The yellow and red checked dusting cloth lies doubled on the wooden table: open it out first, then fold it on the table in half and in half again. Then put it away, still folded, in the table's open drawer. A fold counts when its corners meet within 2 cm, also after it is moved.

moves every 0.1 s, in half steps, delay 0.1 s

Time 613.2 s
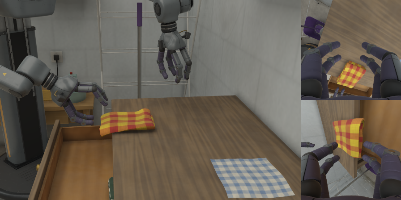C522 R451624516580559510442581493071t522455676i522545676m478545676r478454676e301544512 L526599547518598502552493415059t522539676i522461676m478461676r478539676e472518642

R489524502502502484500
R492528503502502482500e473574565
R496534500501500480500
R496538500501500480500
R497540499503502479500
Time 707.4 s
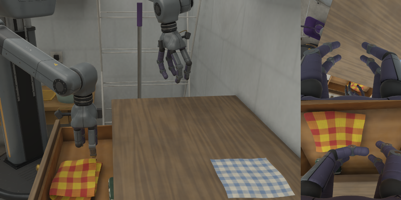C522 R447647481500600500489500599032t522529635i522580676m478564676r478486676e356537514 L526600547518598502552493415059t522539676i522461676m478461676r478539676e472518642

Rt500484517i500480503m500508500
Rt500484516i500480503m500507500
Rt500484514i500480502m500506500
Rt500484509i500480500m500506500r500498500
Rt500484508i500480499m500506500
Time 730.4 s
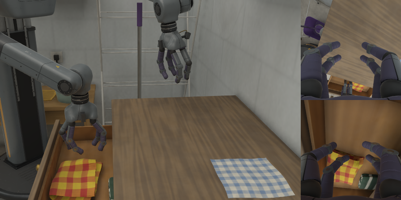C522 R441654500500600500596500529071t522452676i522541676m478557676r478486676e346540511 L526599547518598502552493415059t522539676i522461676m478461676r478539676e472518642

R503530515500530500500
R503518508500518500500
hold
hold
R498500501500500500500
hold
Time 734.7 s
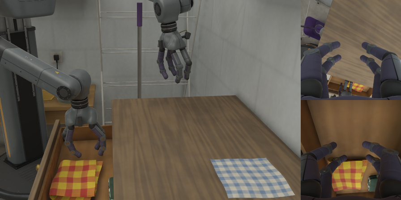C522 R441658502504600501599496511071t522452676i522541676m478557676r478479676e345543512 L526599547518598502552493415059t522539676i522461676m478461676r478539676e472518642

hold
hold
hold
hold
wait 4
R505490492499500503500
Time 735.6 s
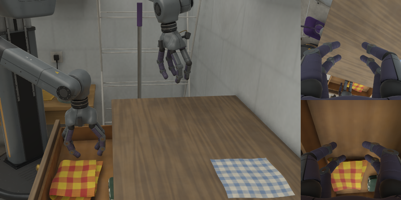C522 R441659503504600501599496511071t522452676i522541676m478553676r478475676e345543512 L526599547518598502552493415059t522539676i522461676m478461676r478539676e472518642

R511482481500500507500
R515484469498500508500
R511496462498500508500
R509508466498500508500
R506516472500500507500
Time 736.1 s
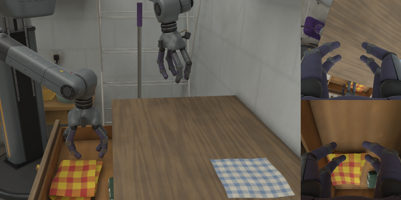C522 R443656495497600500599503511071t522452676i522541676m478553676r478475676e351542514 L526600547518598502552493415059t522539676i522461676m478461676r478539676e472518642

R503520486
R500522496498500501500
R500514500
hold
hold
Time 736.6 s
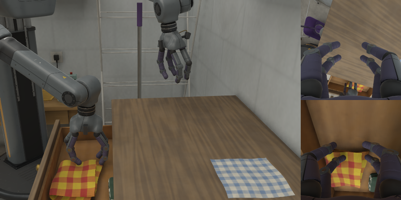C522 R444661493494600500599506511071t522452676i522541676m478553676r478475676e358545518 L526599547518598502552493415059t522539676i522461676m478461676r478539676e472518642

hold
R500504500
R500506500
R500506500
hold
hold
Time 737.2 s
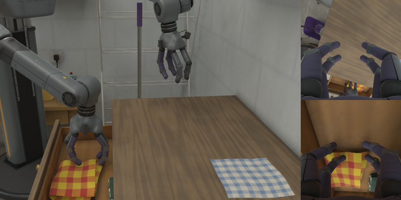C522 R444661493494600499599506511071t522452676i522541676m478553676r478475676e358545518 L526599548518598502552493415059t522539676i522461676m478461676r478539676e472518642

Rr500508500
hold
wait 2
Rr500503500
hold
hold
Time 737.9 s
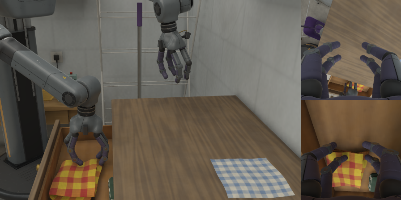C522 R444661492494600499599506511071t522452676i522541676m478553676r478480676e358545518 L526599548518598502552493415059t522539676i522461676m478461676r478539676e472518642

hold
hold
R500500500502500492500
R498496501502500484500
R497498499502500489500
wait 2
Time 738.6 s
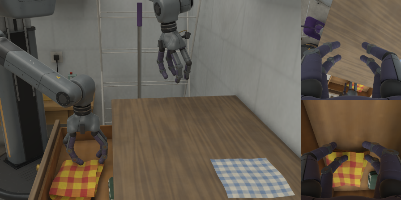C522 R444660492501600500599499511071t522452676i522541676m478553676r478482676e352545515 L525599547518598502552493415059t522539676i522461676m478461676r478539676e472518642

hold
Rm500504500
hold
hold
hold
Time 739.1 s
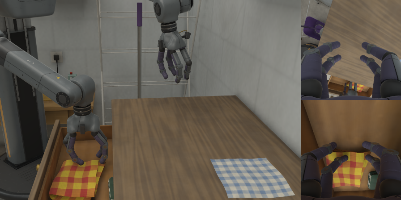C522 R444660492501600500599499511071t522452676i522541676m478556676r478482676e352545516 L526599547518598502552493415059t522539676i522461676m478461676r478539676e472518642

hold
hold
hold
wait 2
R501504502500500507500
R501506502498500516500
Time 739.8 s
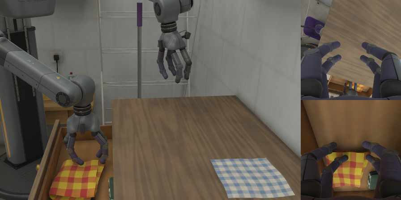C522 R444660492501600500599499511071t522452676i522541676m478556676r478482676e352545516 L526599547518598502552493415059t522539676i522461676m478461676r478539676e472518642

R503504501499500513500
hold
hold
hold
Rr500508500
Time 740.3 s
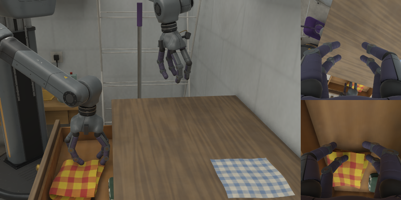C522 R444661493494600499599506511071t522452676i522541676m478556676r478483676e358545519 L526599548518598502552493415059t522539676i522461676m478461676r478539676e472518642

hold
hold
Rr500504500
hold
hold
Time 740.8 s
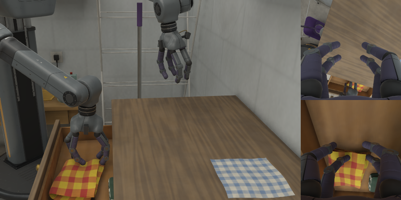C522 R444661493494600499599506511071t522452676i522541676m478557676r478489676e358545519 L526599548518598502552493415059t522539676i522461676m478461676r478539676e472518642

hold
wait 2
R499494498
R499484498
R498478501
R495476503501500497500
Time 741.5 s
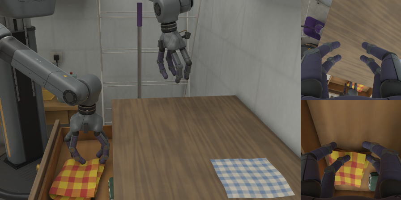C522 R444659493494600499599506511071t522452676i522541676m478557676r478489676e357544518 L526599547518598502552493415059t522539676i522461676m478461676r478539676e472518642

R491476504501500494500
R489480505502500492500
R492488505
hold
hold
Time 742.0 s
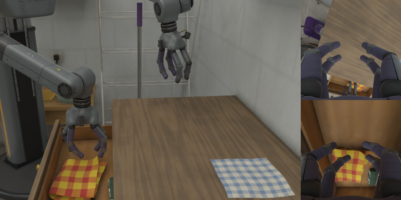C522 R442654494498600500599502511071t522452676i522541676m478557676r478490676e350541513 L526599547518598502552493415059t522539676i522461676m478461676r478539676e472518642

hold
Rm500496500
hold
hold
hold
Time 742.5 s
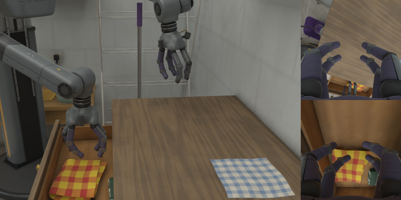C522 R442654494498600500599502511071t522452676i522541676m478554676r478490676e350541513 L526599547518598502552493415059t522539676i522461676m478461676r478539676e472518642

hold
hold
hold
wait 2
R511502495500500496500
R521508491500500493500
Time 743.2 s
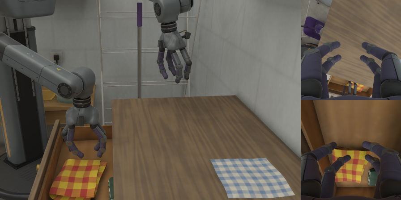C522 R442654494498600500599502511071t522452676i522541676m478553676r478490676e350541513 L526599547518598502552493415059t522539676i522461676m478461676r478539676e472518642

R519518493501500494500
R512526497
R506528498499500498500
R503524501
R497514499
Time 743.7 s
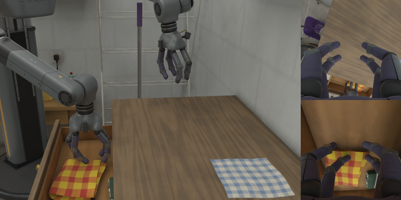C522 R446660492502600500599498511071t522452676i522541676m478553676r478490676e354545516 L526600547518598502552493415059t522539676i522461676m478461676r478539676e472518642

hold
R500502500
hold
R500502500
R496502500
R490502499
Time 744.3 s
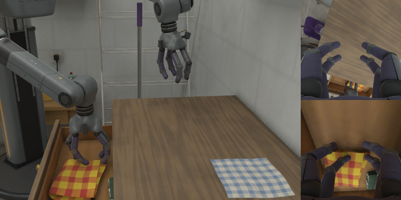C522 R446661492502600500599498511071t522452676i522541676m478553676r478491676e354545517 L526599548518598502552493415059t522539676i522461676m478461676r478539676e472518642

R487502499
R487502499
R487502499
R490502499
R493502500
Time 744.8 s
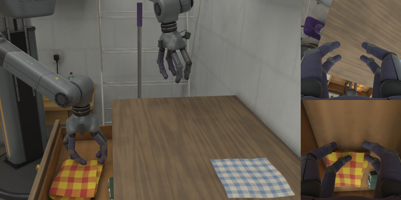C522 R443661492502600500599498511071t522452676i522541676m478553676r478493675e351545515 L526599547518598502552493415059t522539676i522461676m478461676r478539676e472518642

hold
hold
hold
Rm500484500
hold
hold
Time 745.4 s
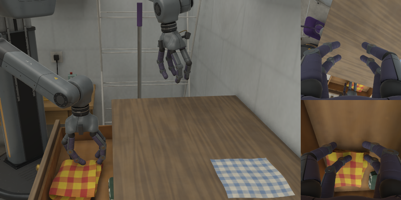C522 R443661492502600500599498511071t522452676i522541676m478546676r478493675e351545515 L526599547518598502552493415059t522539676i522461676m478461676r478539676e472518642

hold
hold
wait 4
R499500498501500494500
R497500499502500489500
R497500499
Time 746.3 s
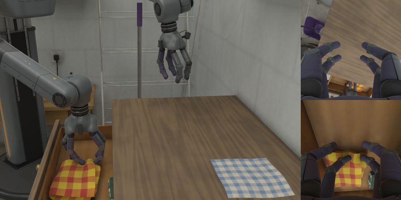C522 R443661492505600500599495511071t522452676i522541676m478539676r478492675e349545514 L526600548518598502552493415059t522539676i522461676m478461676r478539676e472518642

hold
hold
hold
Rt500511500m500516500
hold
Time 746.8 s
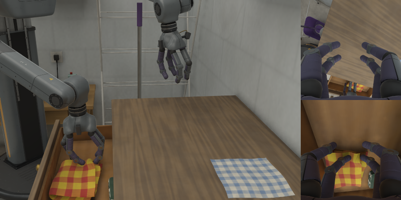C522 R443661492507600501599493511070t522452676i522541676m478539676r478492675e347545514 L526600548518598502552493415059t522539676i522461676m478461676r478539676e472518642

Rt500509500
hold
hold
hold
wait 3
R498500501501500494500
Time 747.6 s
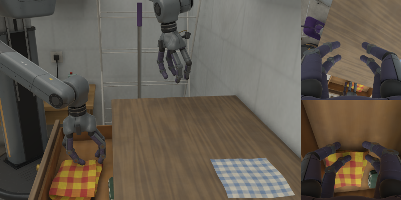C522 R443661492507600501599493511060t522463676i522541676m478554676r478492675e347545514 L526599547518598502552493415059t522539676i522461676m478461676r478539676e472518642

R497500499502500492500
R497500499501500494500
hold
hold
hold
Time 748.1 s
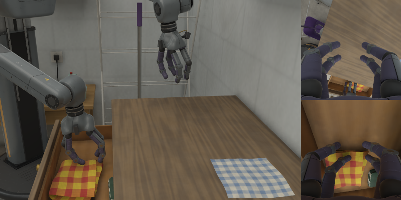C522 R442660492511599501599489511060t522463676i522541676m478554676r478492675e344545513 L526599547518598502552493415059t522539676i522461676m478461676r478539676e472518642

R500502500501500497500
R500502500500500496500
hold
hold
R500500500502500499500
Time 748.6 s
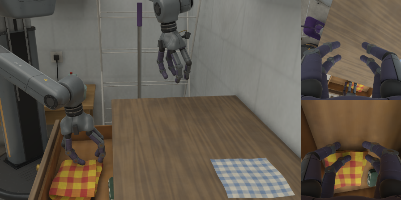C522 R443660492513599501599487511060t522463676i522541676m478554676r478492675e343545512 L526599547518598502552493415059t522539676i522461676m478461676r478539676e472518642

hold
hold
Rm500488500
Rm500483500
hold
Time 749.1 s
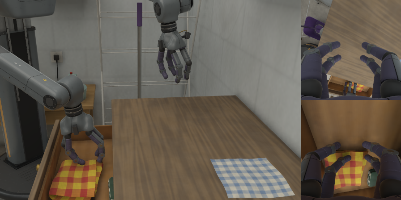C522 R443660492513599502598487511060t522463676i522541676m478549676r478492675e343545512 L526599547518598502552493415059t522539676i522461676m478461676r478539676e472518642

hold
hold
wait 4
Rm500489501
hold
Rm500488500
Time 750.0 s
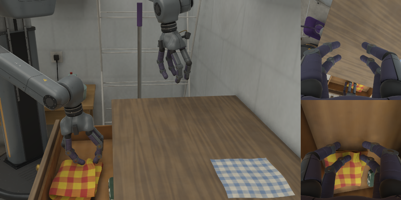C522 R443660492513599502598487511060t522463676i522541676m478536677r478492675e343545512 L526599547518598502552493415059t522539676i522461676m478461676r478539676e472518642

Rm500486499
Rm500487498
hold
hold
hold
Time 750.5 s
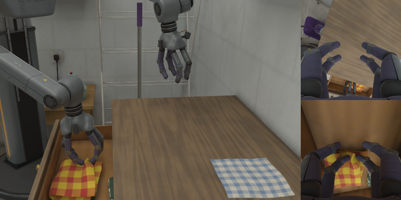C522 R443660492513599502598487511060t522463676i522541676m478526678r478489676e343545512 L526599548518598502552493415059t522539676i522461676m478461676r478539676e472518642

hold
Rm500486498
hold
Rm500485497
Rm500490497
Rm500493498
hold
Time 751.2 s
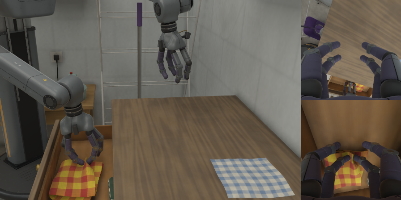C522 R443660492513599502598487511060t522463676i522541676m478513676r478490676e343545512 L526599547518598502552493415059t522539676i522461676m478461676r478539676e472518642

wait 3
R500498500
R500494500
R502492499
R504492500
R507492500
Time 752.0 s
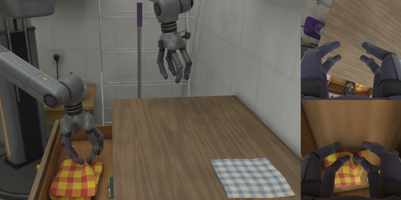C522 R443659492513599502598487511060t522463676i522541676m478512676r478489676e342545512 L526599547518598502552493415059t522539676i522461676m478461676r478539676e472518642

R508494502
R508498502
R508498502
R506498501
R503500501
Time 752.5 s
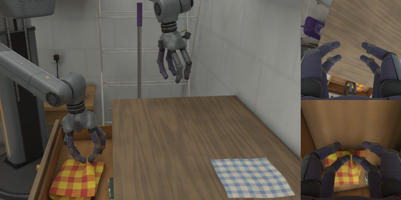C522 R445658492513599502598487511060t522463676i522541676m478512676r478489677e344544512 L526599547518598502552493415059t522539676i522461676m478461676r478539676e472518642

hold
hold
R500494500
R497488499
R497486499
R497486499
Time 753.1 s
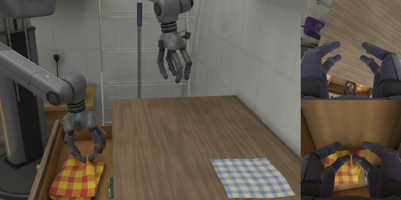C522 R445657492513599502598487511060t522463676i522541676m478512676r478489677e344544512 L526600547518598502552493415059t522539676i522461676m478461676r478539676e472518642

R499486498
R501486497
R502486499
R502488499e501488494
hold
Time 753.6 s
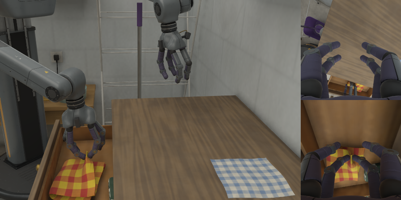C522 R445653492513599502598487511060t522463676i522541676m478512676r478488677e342542511 L526600547518598502552493415059t522539676i522461676m478461676r478539676e472518642

R500498500
hold
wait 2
R506500501
R508500502
R511502502
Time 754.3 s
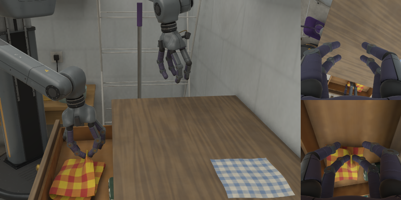C522 R445652492513599502598487511060t522463676i522541676m478512676r478488677e343541510 L526599547518598502552493415059t522539676i522461676m478461676r478539676e472518642

R510502501
R506500501
hold
hold
R500500500
hold
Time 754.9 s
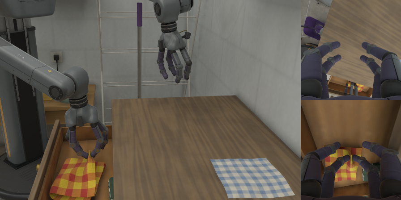C522 R447653492513599502598487511060t522463676i522541676m478512676r478488677e345542511 L526599547518598502552493415059t522539676i522461676m478461676r478539676e472518642

hold
R501506502
R503512501
R503516501
R502516503
R499518503
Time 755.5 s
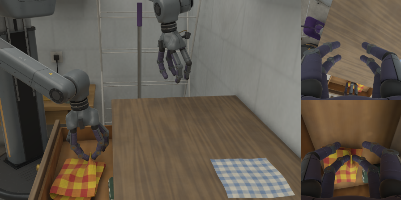C522 R448655492513599502598487511060t522463676i522541676m478512676r478488677e346543512 L526599547518598502552493415059t522539676i522461676m478461676r478539676e472518642

R498518501
R497516499
R497514499
R498510501
hold
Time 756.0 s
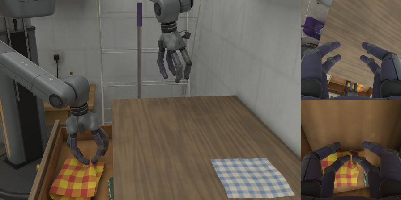C522 R447660492513599502598487511060t522463676i522541676m478512676r478489676e347545514 L526599547518598502552493415059t522539676i522461676m478461676r478539676e472518642

hold
Rm500508499
hold
Rm500509499
Rm500511500
Rm500513501
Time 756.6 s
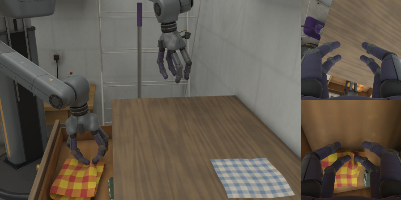C522 R447660492513599502598487511060t522463676i522541676m478519675r478490676e347545514 L526599547518598502552493415059t522539676i522461676m478461676r478539676e472518642

Rm500513501
hold
Rm500505500
hold
hold
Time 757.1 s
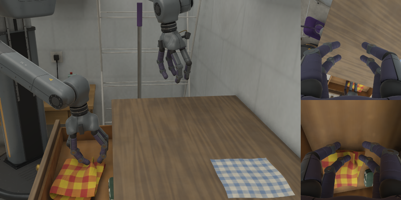C522 R447660492513599502598487511060t522463676i522541676m478534676r478490676e347545514 L526599547518598502552493415059t522539676i522461676m478461676r478539676e472518642

Rm500491502
hold
Rm500489501
Rm500487499
Rm500486498
Rm500486497
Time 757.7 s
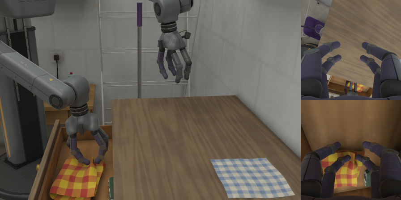C522 R447660492513599502598487511060t522463676i522541676m478523678r478490676e347545514 L526599547518598502552493415059t522539676i522461676m478461676r478539676e472518642

Rm500488497
hold
hold
R497494499
R496486498501500497500
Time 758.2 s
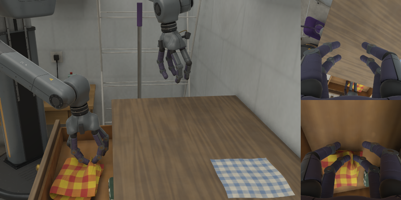C522 R448660492514599502598486511060t522463676i522541676m478513676r478489676e347545514 L526599548518598502552493415059t522539676i522461676m478461676r478539676e472518642

R494482499501500494500
R494480499502500492500
R496478498501500487500
R496478498502500484500
R494480499503500479500
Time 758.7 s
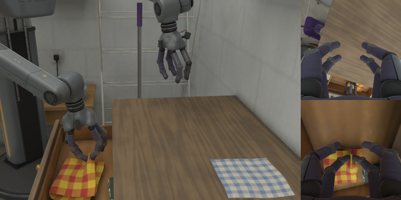C522 R447655492520598502597480511060t522463676i522541676m478512676r478489677e341543511 L526599547518598502552493415059t522539676i522461676m478461676r478539676e472518642

R493484500504500476500
R494490499502500484500
hold
hold
hold
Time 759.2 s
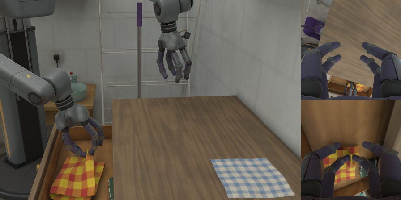C522 R446651492534594504593466511060t522463676i522541676m478512676r478489677e330543509 L525599547518598502552493415059t522539676i522461676m478461676r478539676e472518642

hold
hold
Rm500509499
Rm500512501
Rm500513502
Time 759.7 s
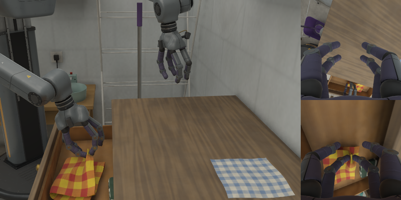C522 R446651492534594504594466511060t522463676i522541676m478513676r478489677e330543509 L526599547518598502552493415059t522539676i522461676m478461676r478539676e472518642

Rm500515502
Rm500514501
Rm500514501
Rm500514500
Rm500514499
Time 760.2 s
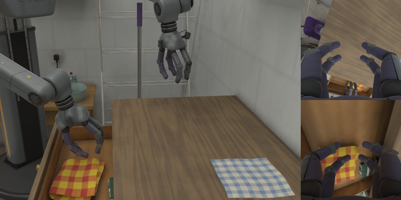C522 R446651492534594504594466511060t522463676i522541676m478535678r478490676e330543509 L526599547518598502552493415059t522539676i522461676m478461676r478539676e472518642

Rm500513499
Rm500513498
hold
Rm500506499
hold
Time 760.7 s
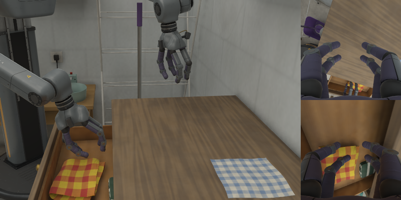C522 R446651492534594504594466511060t522463676i522541676m478554676r478490676e330543509 L526599547518598502552493415059t522539676i522461676m478461676r478539676e472518642

R497498509499500510500
R492498517497500521500
R492496522497500528500
R491498520498500530500
R492496522497500528500
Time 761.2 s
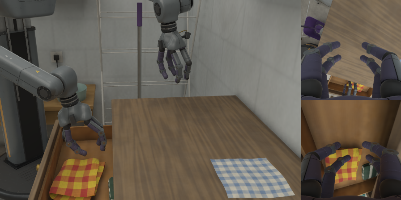C522 R444651495521598502597479511060t522463676i522541676m478556676r478490676e336541509 L526599547518598502552493415059t522539676i522461676m478461676r478539676e472518642

R491496520497500525500
R493498512498500516500
R499498503499500506500
hold
R500500500
